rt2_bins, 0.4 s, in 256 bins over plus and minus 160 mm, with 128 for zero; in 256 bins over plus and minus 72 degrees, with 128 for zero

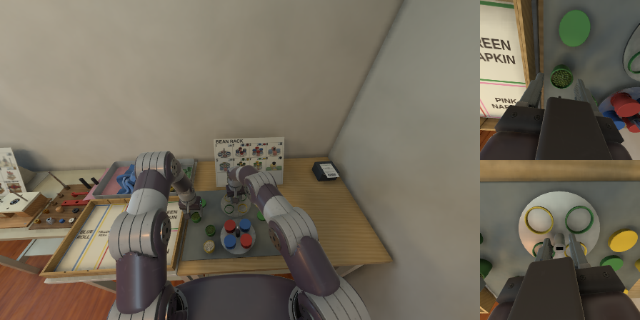R 559 8 45, 0 0 -100, 20 -98 0, 35. L 470 221 69, 0 0 -100, -5 -100 0, 62. Base. Camera 27 -1 862, 72 -2 -69, -3 -100 0

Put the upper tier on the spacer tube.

0 128 129 130 128 128 128 226 128 128 128 128 128 128 86 128 128 128
